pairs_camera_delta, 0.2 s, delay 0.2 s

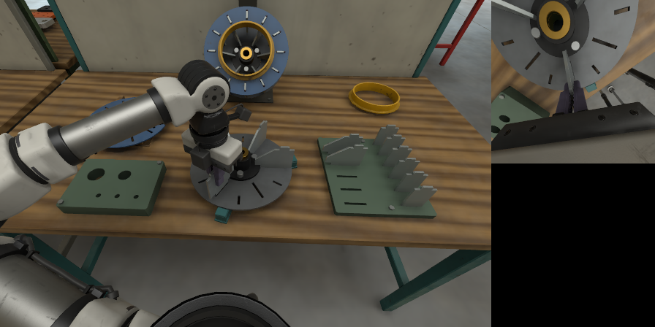R -65 33 539, 0 68 74, 85 39 -36, 5. Base. Camera 500, 0 -68 -73

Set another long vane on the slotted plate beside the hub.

position x=+0 y=+2 z=+2 grip=-5
